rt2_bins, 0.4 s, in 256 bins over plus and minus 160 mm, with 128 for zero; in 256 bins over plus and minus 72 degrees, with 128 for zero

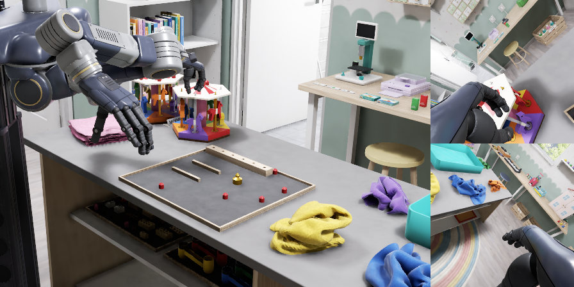R 297 -469 386, 1 0 -100, 94 -34 2, 96, tips 15 -12 123, 21 106 124, 4 106 125, -13 107 122, -28 104 102. L 381 531 216, -3 17 -98, -70 -71 -10, 23, tips 14 -27 125, 24 -66 126, 6 -66 125, -9 -40 66, -21 -39 60. Base. Camera 502 -1612 816, -2 94 -35, 100 3 2

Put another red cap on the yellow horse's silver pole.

0 128 128 128 128 128 128 0 128 128 128 128 128 128 128 128 128 128 128 128 128 128 128 114 57 105 126 126 120 192 128 128 128 128 128 128 128 128 128 128 128 128 128 128 128 128 128 128
